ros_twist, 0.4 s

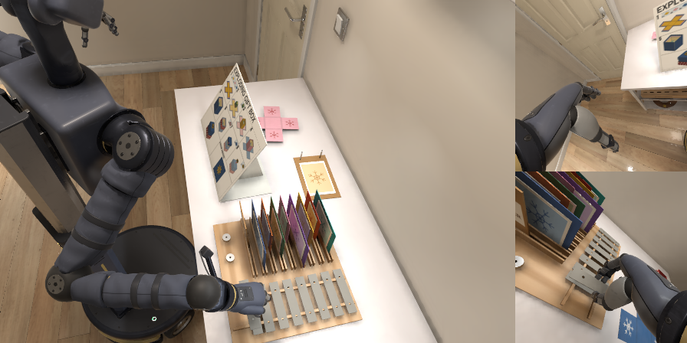R 75 -560 88, 3 -2 -100, 83 -56 4, 22, tips 15 28 124, 24 65 126, 6 65 125, -10 42 56, -22 42 51. L 317 374 342, 0 0 -100, -100 0 0, 96, tips 15 12 123, 21 -106 124, 4 -106 125, -13 -107 122, -28 -104 102. Base. Camera -168 -729 1002, 50 38 -78, 66 -75 6

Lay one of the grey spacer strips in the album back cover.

right_twist: {linear: {x: 0.008, y: -0.006, z: 0.008}, angular: {x: 0.00, y: 0.00, z: 0.01}}
right_gripper: {position: 0.007}
right_thumb: {thumb_x: 0.000, thumb_y: 0.000, thumb_z: 0.000}
right_index: {index_x: 0.000, index_y: 0.000, index_z: 0.000}
right_middle: {middle_x: 0.000, middle_y: 0.000, middle_z: 0.000}
right_ring: {ring_x: 0.000, ring_y: 0.000, ring_z: 0.000}
right_little: {little_x: 0.000, little_y: 0.000, little_z: 0.000}
left_twist: {linear: {x: 0.000, y: 0.000, z: 0.000}, angular: {x: 0.00, y: 0.00, z: 0.00}}
left_gripper: {position: 0.096}
left_thumb: {thumb_x: 0.000, thumb_y: 0.000, thumb_z: 0.000}
left_index: {index_x: 0.000, index_y: 0.000, index_z: 0.000}
left_middle: {middle_x: 0.000, middle_y: 0.000, middle_z: 0.000}
left_ring: {ring_x: 0.000, ring_y: 0.000, ring_z: 0.000}
left_little: {little_x: 0.000, little_y: 0.000, little_z: 0.000}
cmd_vel: {linear: {x: 0.000, y: 0.000}, angular: {z: 0.000}}
